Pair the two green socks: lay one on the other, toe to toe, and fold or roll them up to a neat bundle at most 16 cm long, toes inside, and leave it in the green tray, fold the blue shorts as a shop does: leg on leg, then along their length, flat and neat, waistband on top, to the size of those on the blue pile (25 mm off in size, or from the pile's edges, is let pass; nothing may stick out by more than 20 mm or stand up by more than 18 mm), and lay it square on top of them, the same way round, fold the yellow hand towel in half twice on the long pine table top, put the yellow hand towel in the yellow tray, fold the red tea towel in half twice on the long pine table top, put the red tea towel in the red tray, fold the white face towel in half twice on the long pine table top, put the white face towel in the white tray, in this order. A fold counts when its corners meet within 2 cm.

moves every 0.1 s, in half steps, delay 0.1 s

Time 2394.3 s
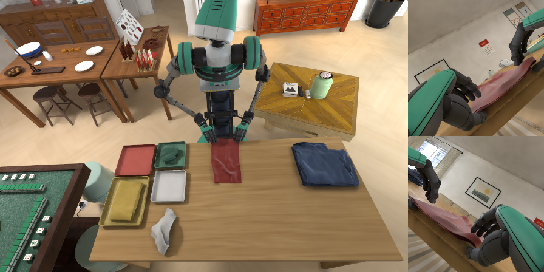C552 R493772454534561429526421444025t516526625i521565626m504565626r488567622l473569609e404722537 L530773454464562430528579555025t515475625i521435626m504435626r488434622l473431609e591730569

Ri500494500m500494500r500495500l500496500 Li500506500m500506500r500506500l500505500
Ri500494500m500494500r500495500l500496500 Lt501500500i500506500m500506500r500506500l500505500
Ri500493500m500494500r500495500l500496500 L499500498498500501500t500501499i500506499m500506499r500506500l500505500
Ri500493500m500494500r500495500l500496500 Li500507499m500506499r500506500l500505500
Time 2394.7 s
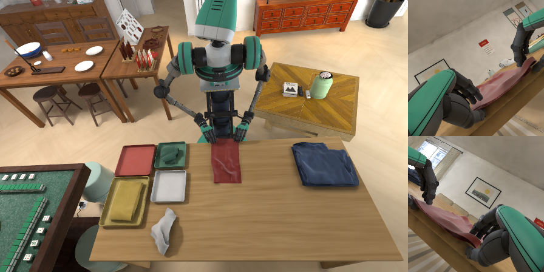C552 R493772454534561429526421444018t515525625i521558626m504558626r488561622l473563609e404722537 L530773454464562430528579555015t515472625i521442626m504442626r488441622l472437609e591730569

Ri500493499m500494499r500495500l500496500 Li500506500m500506500r500506499l500505500
Ri500492498m500494499r500495500l500496500 Lm500505500r500506499l500505500
Rm500494499r500495500l500496500 Li500505499m500505500r500506500l500505500
Rt500507499i500498500m500500499r500492500l500493500 Lt500496500i500503499m500501499l500507500
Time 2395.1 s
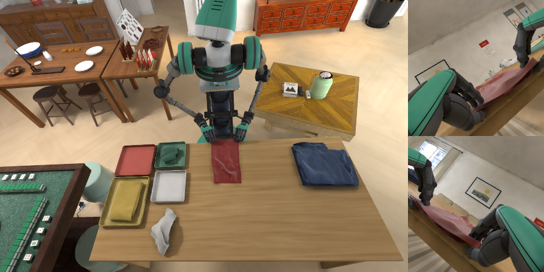C552 R493772454534561429526421444011t515525625i521550625m504551625r488555622l473558609e404722537 L530773454464561430528579554009t515473624i521449626m504449626r488448621l472443609e591730569

Rt501512498i500497499m500500499l500492500 Lt501490498i500505498m500502498r500503500l500506500
Rt501513498i499496499m500500499
R498500501m500498500 L500500500
R498500501i500496499 L503500501m500502500
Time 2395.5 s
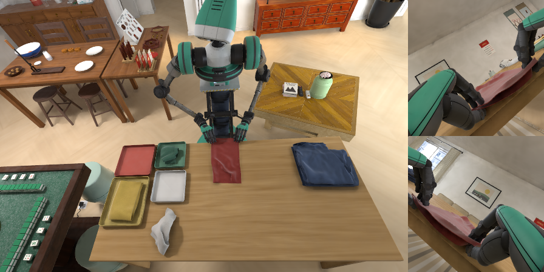C552 R493772455534561429526421444005t516529625i521547625m504549624r488548622l473550609e404722537 L530773454464561429528579554005t516470624i521451625m504451624r488453622l472450609e591730569

R496500501t500508498m500498500 L503502501
R497500503t500508498 L503502503i499505498
R497502503t500509498i499495498m500498500 L503502503t500494499
R497504503 L503502503t500493499i499506498
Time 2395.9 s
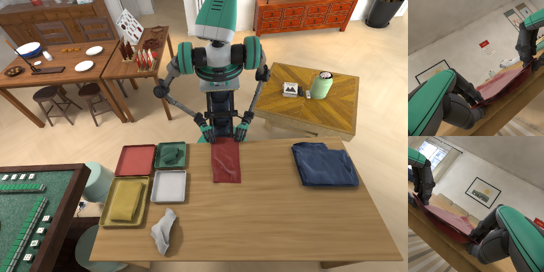C552 R493772455534561429526421444002t516531624i522548625m504548625r488547622l473549609e404721537 L530773455464561429528579554003t516468623i521450625m504451625r488453622l472451609e591730569

R497504503t500510497i499494497m500497499 L503502503t500492499i499507498m501503499
R497502503t500512497m500496499 L503502503t500491498i499509497
R497502503t500513496i499493497m500496498 Lt501490497i499510496m501505498
Rt500514496i499493497 Lt501488496i499510496
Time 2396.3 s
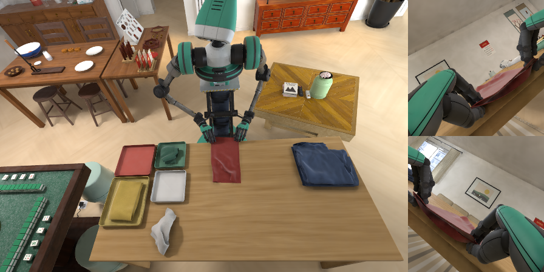C552 R492772456534561429526421445001t516532625i522548625m504548625r488547622l473549609e404721537 L531773455464561429528579554002t515467624i521450626m504450626r488453622l472451609e591730570

Rt500516495i498492497m501495498 L503504501t501487496i499511496m500505498
Rt500517495 Lt501486496m500506498
R498502501501500502500t501518494i498491496 Lt501485495i499512495m500506497
Rt501519494i499489496m500495497 Lt502483495i498512495m500507497
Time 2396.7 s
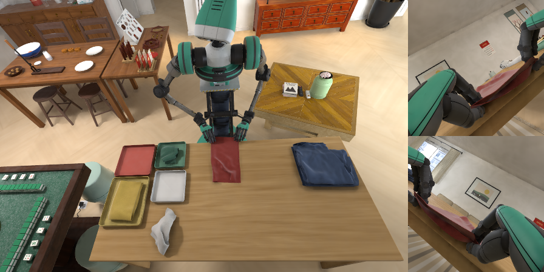C552 R492772456534561429526421445000t516532625i520548625m504547626r488547622l473549609e403721537 L531772455464560429528580554001t515467624i521450625m504451626r488453622l472451609e591730570

Lt502482494
hold
hold
Lt503482494
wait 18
L503504501
hold
R498500501 L503504501
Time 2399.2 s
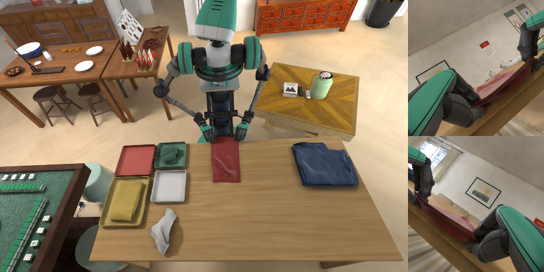C552 R492772456534561429526421444000t516533625i519548625m504547625r488547622l473549609e403721537 L531772455464560429528580554000t514467624i518451625m503452626r488453622l472451609e591730570

R496498501 L503502503
R497498503
R499498503 L502500506
R499496503
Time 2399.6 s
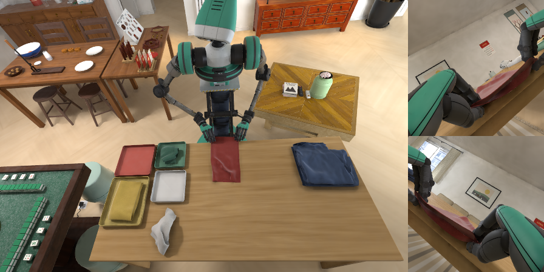C552 R492772456534561429526421444000t516533624i519549625m504547625r488547622l473549609e403721538 L531772456464561429528580554000t514467624i518451625m503452626r488453622l472451609e591729570

L503500503
R498498501 L503500501
R498498501 L503500501
hold
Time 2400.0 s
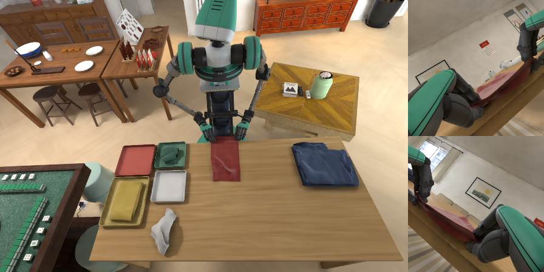C552 R492772457534562429526421444000t516533624i519549625m504546625r488547622l473549609e403721538 L531772457464561429528579554000t514467624i518451625m503453625r488453622l472451609e591729571

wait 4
Rt501520493i500488495 Lt503480493i501512495m501506497
R497498499t501521493m501495498 L504500499i501513495
Ri501487495 L504498499
R497496499m501495497 L504498499502498499500
R497496499501500502500t502521492 L504498499
R497496499 L502496499502500499500
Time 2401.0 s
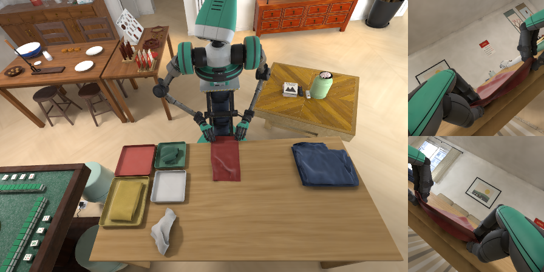C552 R492771457534562429526421444000t517534625i519549625m505546625r488547622l473549609e403721538 L531771457464561430528579555000t513466624i518451625m503454625r488453622l472451609e591729572

R497496499 L502496499
R497496499503502501500 L501496497502500499500
R497496499
hold
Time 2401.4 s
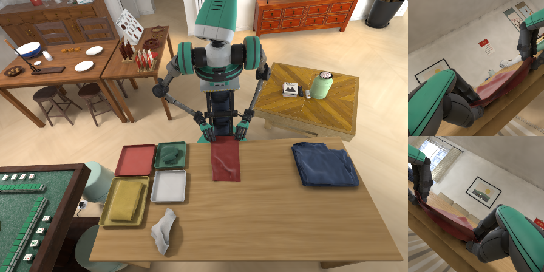C552 R492771457533563429527422443000t517534624i520549625m505546625r488547622l473549609e402720538 L531771456464562430528578556000t513466624i518451625m503454625r488453622l472451609e591729572

R498498501
hold
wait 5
R499494498 L501492497
R498486494 L502484495501500497500
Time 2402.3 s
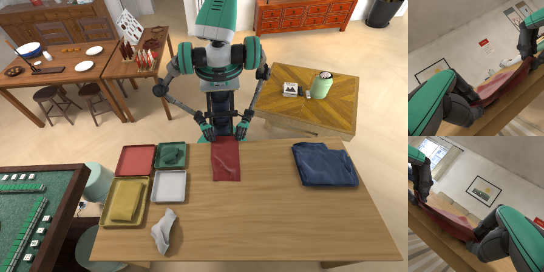C552 R492770457533563430527422443000t517534624i520549625m505546625r488547622l473549609e402720538 L531771456464562431528578556000t513466624i518451625m503454625r488453622l472451609e591729572

R498474488503500501500 L502472489503500497500
R498460484505500502500 L500460483505498496500
R498448477506502504500 L500448478507498497500
R499440475508502504500 L500440477507498497500
